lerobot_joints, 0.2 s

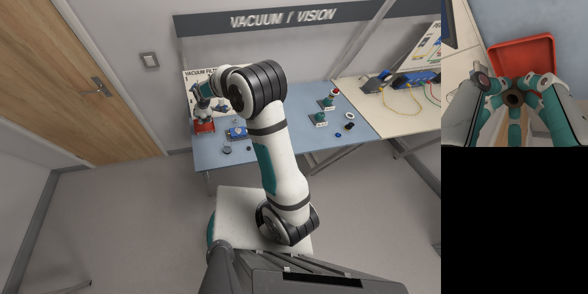R joints -33 39 93 -4 34 -92, 603 342 88, 22 10 -97, -60 80 -5, 25, tips 0 -20 147, 19 -6 147, 12 17 147, -12 17 146, -19 -6 146. Torso joints 706. Camera 9 193 785, 50 4 -87, 8 -100 0
{"j1.pos": -32.9, "j2.pos": 38.6, "j3.pos": 93.3, "j4.pos": -3.6, "j5.pos": 33.8, "j6.pos": -91.7, "grip.pos": 16, "thumb_x.pos": 0.0, "thumb_y.pos": -20.3, "thumb_z.pos": 146.7, "index_x.pos": 19.2, "index_y.pos": -5.9, "index_z.pos": 146.5, "middle_x.pos": 12.5, "middle_y.pos": 16.8, "middle_z.pos": 146.9, "ring_x.pos": -12.0, "ring_y.pos": 16.7, "ring_z.pos": 145.8, "little_x.pos": -19.4, "little_y.pos": -6.0, "little_z.pos": 146.4, "t1.pos": 706.1}

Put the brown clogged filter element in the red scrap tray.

{"j1.pos": -35.5, "j2.pos": 41.2, "j3.pos": 90.9, "j4.pos": -13.7, "j5.pos": 36.7, "j6.pos": -82.4, "grip.pos": 7, "thumb_x.pos": 0.0, "thumb_y.pos": -9.5, "thumb_z.pos": 141.0, "index_x.pos": 5.5, "index_y.pos": -2.1, "index_z.pos": 138.8, "middle_x.pos": 2.8, "middle_y.pos": 3.7, "middle_z.pos": 138.9, "ring_x.pos": -4.5, "ring_y.pos": 6.6, "ring_z.pos": 139.6, "little_x.pos": -5.4, "little_y.pos": -2.9, "little_z.pos": 139.4, "t1.pos": 706.1}
